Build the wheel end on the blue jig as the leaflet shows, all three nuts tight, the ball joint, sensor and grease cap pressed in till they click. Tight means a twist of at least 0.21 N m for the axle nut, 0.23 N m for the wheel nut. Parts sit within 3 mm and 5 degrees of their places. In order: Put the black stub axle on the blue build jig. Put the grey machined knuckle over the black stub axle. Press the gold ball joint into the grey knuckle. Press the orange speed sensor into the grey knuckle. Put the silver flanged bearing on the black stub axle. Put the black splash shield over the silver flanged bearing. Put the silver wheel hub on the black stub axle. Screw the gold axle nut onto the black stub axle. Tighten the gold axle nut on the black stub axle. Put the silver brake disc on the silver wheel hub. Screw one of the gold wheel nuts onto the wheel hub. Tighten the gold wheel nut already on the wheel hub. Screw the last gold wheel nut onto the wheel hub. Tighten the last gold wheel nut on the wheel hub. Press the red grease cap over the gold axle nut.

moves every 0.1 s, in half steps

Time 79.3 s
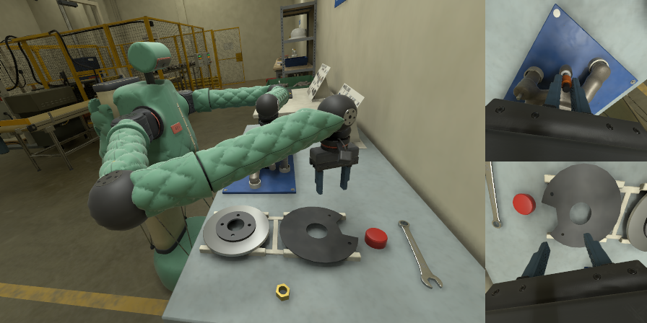C527 R551595381500600499401500486060e432556342 L518603457500600500403500475016e539562580

hold
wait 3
L498498504
L501498503
L503496504
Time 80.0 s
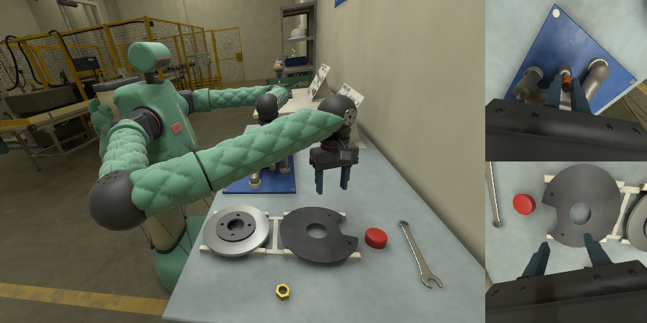C527 R551595381500600499401500486060e432556342 L518603457500600500403500475016e539562580

hold
L498498504
L498502504
L499504502
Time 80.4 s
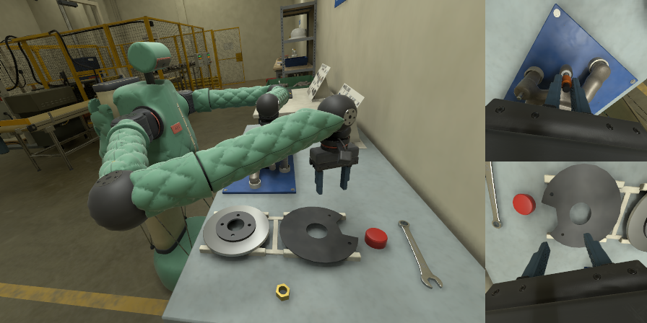C527 R551595381500600499401500486060e432556342 L518604457500600500403500475016e539562581

L499504502
L499504502
L499504502
L499504502
